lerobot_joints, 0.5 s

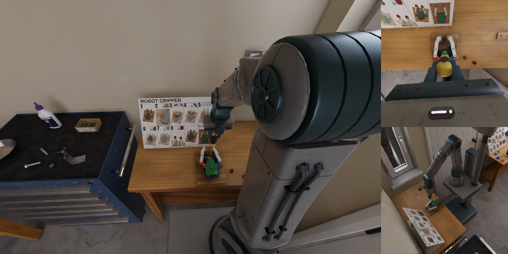R joints -33 5 -32 129 5 39 -5, 434 19 249, 13 1 -99, 5 -100 -1, 31. Torso joints 609. Base. Camera 3 146 770, 68 -3 -73, -5 -100 0
{"j1.pos": -32.9, "j2.pos": 5.2, "j3.pos": -31.6, "j4.pos": 129.1, "j5.pos": 4.9, "j6.pos": 39.3, "j7.pos": -4.7, "grip.pos": 28, "t1.pos": 608.6, "forward.pos": 0.0, "left.pos": 0.0, "turn_left.pos": 0.0}

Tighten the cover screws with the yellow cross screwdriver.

{"j1.pos": -32.7, "j2.pos": 6.1, "j3.pos": -31.3, "j4.pos": 129.8, "j5.pos": 5.9, "j6.pos": 37.8, "j7.pos": -5.4, "grip.pos": 20, "t1.pos": 608.7, "forward.pos": 0.0, "left.pos": 0.1, "turn_left.pos": 0.0}
